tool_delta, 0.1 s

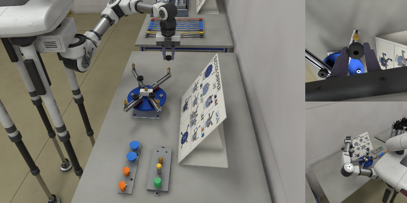R 46 613 1086, 0 100 1, 99 0 -11, 29. Base. Camera 820, -3 63 77, 100 5 0

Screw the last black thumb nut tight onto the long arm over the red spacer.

R484489500500499482471 B500500500
